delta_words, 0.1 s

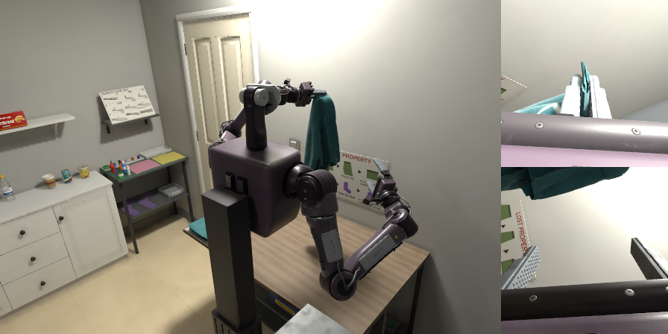R 445 550 1178, -11 -33 94, 7 -94 -32, 110. L 302 283 1467, 94 9 34, 28 -76 -58, 9. Base. Camera 1100, -3 39 92, 100 7 0

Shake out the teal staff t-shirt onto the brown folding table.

R left 1 up 6 tipaway 1 ccw 1 tipright 1 L right 0 tipaway 0 close 3 B500500500
